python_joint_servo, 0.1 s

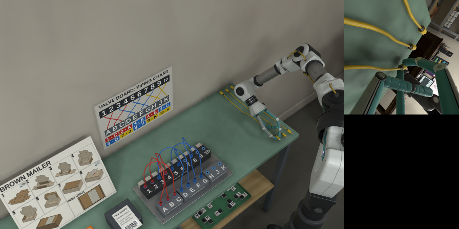R joints 70 71 -122 73 -52 95 20, 203 -401 15, -73 48 -49, -41 27 87, 38, tips 0 54 154, 12 2 200, -10 3 200. Torso joints 398. Base. Camera 272 938 1565, 23 -63 -74, -95 -32 -2
arm.servo_j([1.218, 1.234, -2.124, 1.266, -0.899, 1.651, 0.341])
arm.gripper.move(0.038)
arm.move_thumb(0.000, 0.054, 0.154)
arm.move_index(0.012, 0.002, 0.200)
arm.move_middle(-0.010, 0.003, 0.200)
torso.move(0.398)
base.move(0.000, 0.000, 0.000)

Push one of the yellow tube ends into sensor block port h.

arm.servo_j([1.319, 1.269, -2.077, 1.376, -0.948, 1.665, 0.469])
arm.gripper.move(0.023)
arm.move_thumb(0.000, 0.053, 0.154)
arm.move_index(0.003, 0.003, 0.198)
arm.move_middle(-0.002, 0.002, 0.197)
